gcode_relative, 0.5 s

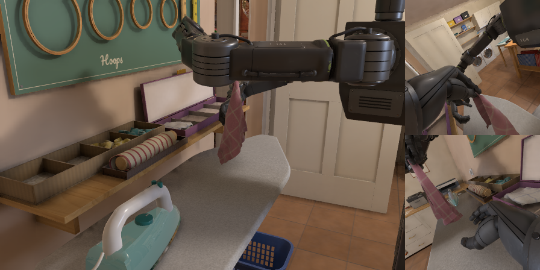R 517 -126 1032, -70 54 -47, 61 79 0, 40, tips 12 13 104, 18 66 105, 3 66 105, -11 66 102, -23 68 92. L 447 27 1216, -32 -25 -92, 24 91 -33, 0, tips 11 -41 104, 22 -39 104, 3 -43 108, -11 -38 102, -23 -40 92. Base. Camera -9 1013 1366, 48 -82 -30, -86 -50 0

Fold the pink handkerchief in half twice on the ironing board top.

T1 G91 G1 X0.0 Y0.0 Z0.0 A0.0 B0.0 C0.0 S40.1
T2 G91 G1 X2.5 Y0.1 Z1.4 A-12.9 B2.1 C9.6 S0.0
